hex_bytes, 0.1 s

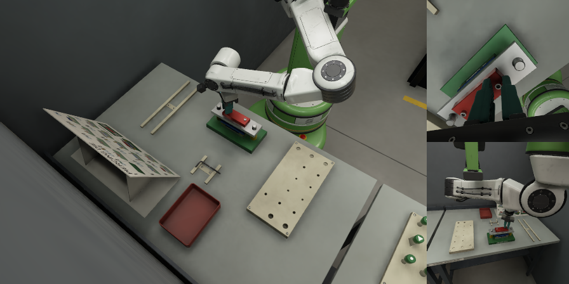R -1 872 693, 0 100 0, -34 0 94, 16. Base. Camera 993, -5 85 53, 100 6 0

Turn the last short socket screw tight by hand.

8017FB8027FE7FE55AD56800800800
